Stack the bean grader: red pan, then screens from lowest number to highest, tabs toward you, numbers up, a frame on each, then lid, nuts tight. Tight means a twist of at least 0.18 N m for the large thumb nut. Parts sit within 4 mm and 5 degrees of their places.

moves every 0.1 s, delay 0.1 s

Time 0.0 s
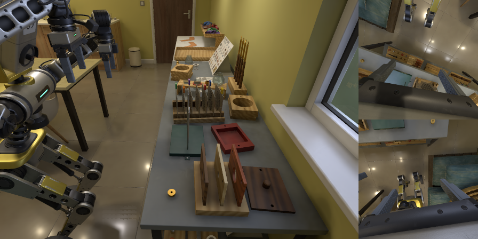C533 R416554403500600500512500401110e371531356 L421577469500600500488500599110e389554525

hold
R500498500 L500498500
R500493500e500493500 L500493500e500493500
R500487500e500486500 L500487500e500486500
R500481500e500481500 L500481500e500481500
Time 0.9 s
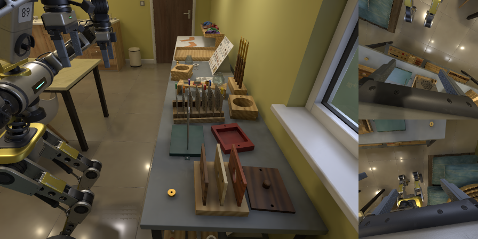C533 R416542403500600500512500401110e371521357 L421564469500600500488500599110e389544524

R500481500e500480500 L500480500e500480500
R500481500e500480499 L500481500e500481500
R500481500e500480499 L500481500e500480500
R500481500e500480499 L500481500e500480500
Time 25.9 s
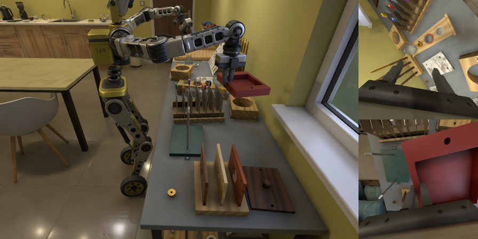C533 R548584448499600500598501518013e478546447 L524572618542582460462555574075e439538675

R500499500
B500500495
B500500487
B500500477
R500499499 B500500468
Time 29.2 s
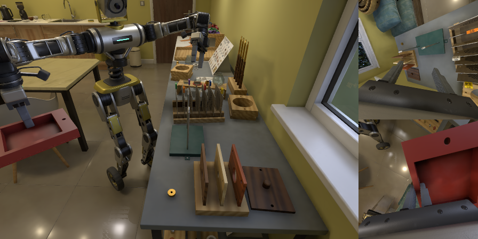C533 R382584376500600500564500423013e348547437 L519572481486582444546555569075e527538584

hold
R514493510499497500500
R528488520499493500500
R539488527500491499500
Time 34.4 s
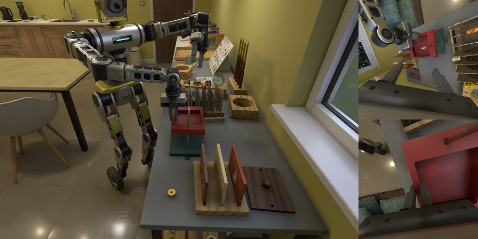C533 R491631450500600501600500495013e419566451 L519572481486582444546555569075e527538583

R500540500
R500531500
R500522500
R500515500
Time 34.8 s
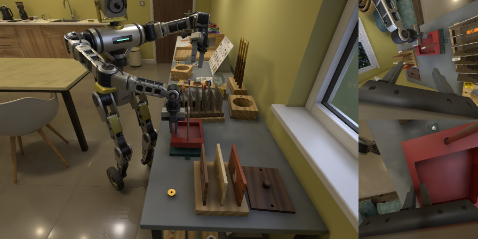C533 R491649450500600501600500495013e421575456 L519572481486582444546555569075e527538583

R500510500499500500515
R500505500
R500501500500500500500
hold
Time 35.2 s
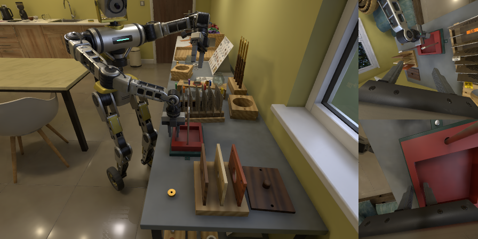C533 R491654450500600500600500495028e422578458 L519572481486582444546555569075e527538583

hold
hold
R500482500 L500493510499499500500
R500464500500498499518 L500486519498498500500
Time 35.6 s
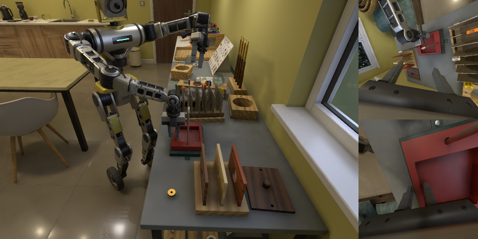C533 R490653450500600501600500495028e422578458 L518572482486582444546555569075e527538583

R501454500500492496500e488476479 L500483526498497499500
R502454501500486494500e484474479 L499484528498497499500
R502454500500483492500 L499486531498497499500
R502453501499483492500 L499488533498497500500
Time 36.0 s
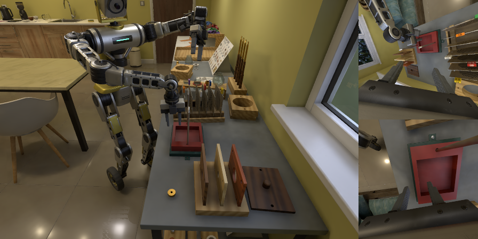C533 R491634450507600500599493509046e417569450 L519565493489580441544557569075e526538594

R502453501498483492500 L499488534498497500500
R502452500498483492500 L499489535498497500500
R501452499498483492500 L499489535498497500500
R502452500497483492500 L499489534498497500500
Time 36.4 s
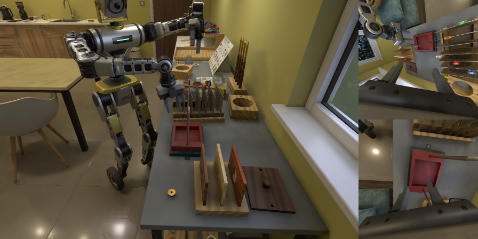C533 R492613450519598501592482535046e410560444 L518560508492578438540560569075e522541609

R504453502496483492500e492479494 L499489534498497499500
R506454506496483492500e494478497 L499490534498497499500
R510457513495483491500 L499490535498497500500
R515463521495484491500 L499490535498497500500
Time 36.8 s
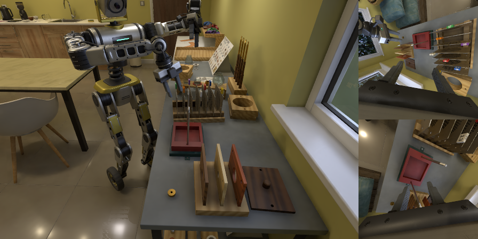C533 R494592452531595501577474558046e406551441 L518556523496575434538562569075e516546622

R521470529494484492500 L499490534497497500500
R525479534494484492500 L499490534497497500500
R527488537493484491500 L499489534498497500500
R527494538493485491500 L499490534498497499500
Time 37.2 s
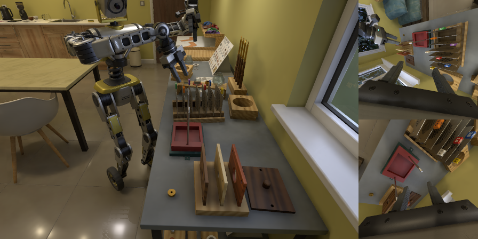C533 R504581465543590502557472577046e411547445 L518551538500572431534565568075e509553632

R528498539492485491500e519498515 L499491533498497499500
R528500539492485491500e520498517 L499492532498498500500e486516510
R528504539491485491500e520501518 L499494529498498500500e488516508
R526510538491486491500e519505518 L499498525498498500500e488516507
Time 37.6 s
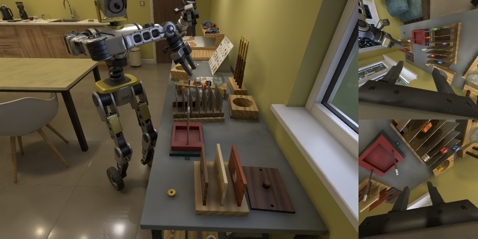C533 R516580482554584502534476591046e420546451 L517547553503570428532567567075e502560639

R523519534491486491500 L499501520499498500500
R520528528490486491500 L500503515
R515536519490487491500 L500502508500499500500
R510541512490487491500 L500501503
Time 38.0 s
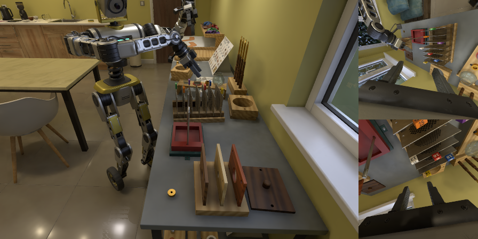C533 R526590495564577502511488599046e427550458 L517547561505569427531568566075e497566642

R505541506491490493500
R501535502493493494500
R500521501497496497500
hold
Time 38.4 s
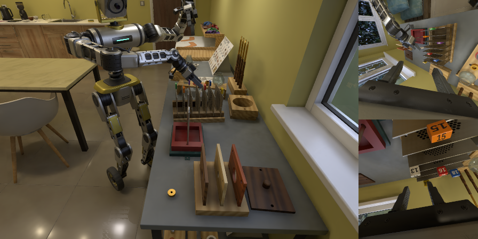C533 R528606498570571502497500600046e428559459 L517548561506568427531568567075e496567642

R500500499500500500500
hold
R500502500
R502512499500500501500
R504522499500500502500
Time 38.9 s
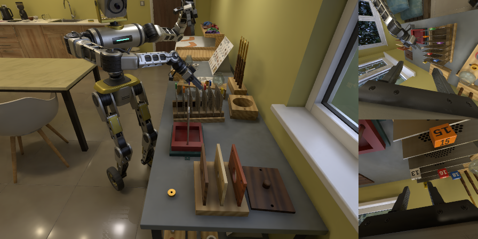C533 R528607498571571503496500600046e427561459 L517547561506569427531568567075e496567642

R503523500
R501519500
R500514500
R500510500
